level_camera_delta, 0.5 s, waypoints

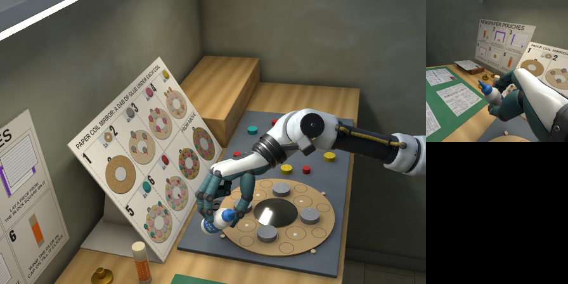R -26 570 650, -33 80 -51, -90 -43 -9, 29, tips 15 23 124, 23 67 125, 6 68 125, -10 43 56, -22 42 51. Base. Camera 684, -4 53 85, 100 7 0

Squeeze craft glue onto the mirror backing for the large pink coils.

R480510497463518477485t501520495i499491498m500491497r501499501l501499501 B500501500
